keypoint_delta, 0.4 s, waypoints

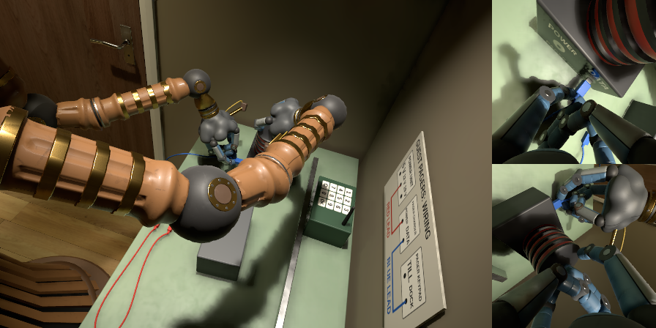R 152 643 780, -33 72 61, -3 -65 76, 0, tips 0 35 115, 22 0 179, 0 -7 139, -21 1 177. L 54 791 780, 45 88 -16, 86 -48 -20, 0, tips 0 -34 114, 10 1 177, 0 8 140, -10 1 177. Base. Camera 832, 9 72 69, 99 -13 0

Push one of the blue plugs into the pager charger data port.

R500504500499501498500501499t500500506i500500500m500494491r491491504 L506499498t500501505i489500494m500506490r510500494 B500500500
